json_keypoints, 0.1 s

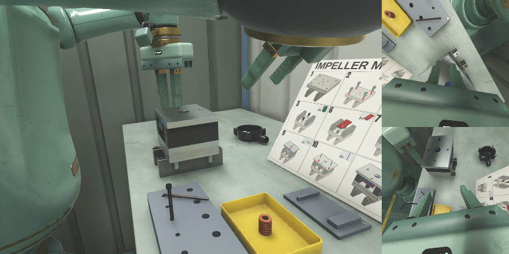R 510 -117 248, -23 67 -71, 95 32 0, 70. L 367 27 203, 0 1 -100, -64 77 0, 23. Base. Camera 265 -479 287, 26 92 -27, 95 -29 -7
{"right": {"points": [537.6, -197.6, 333.1, 467.6, -131.7, 248.4, 552.7, -103.0, 248.0]}, "left": {"points": [366.6, 26.0, 322.5, 353.1, 43.6, 202.6, 380.7, 10.2, 202.4]}, "base": [0.0, 0.0, 0.000]}

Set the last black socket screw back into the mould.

{"right": {"points": [537.6, -197.4, 333.1, 467.7, -131.5, 248.4, 552.8, -102.8, 248.1]}, "left": {"points": [358.3, -1.0, 321.1, 343.5, 12.3, 201.0, 373.5, -14.6, 201.1]}, "base": [0.1, 0.1, 0.000]}
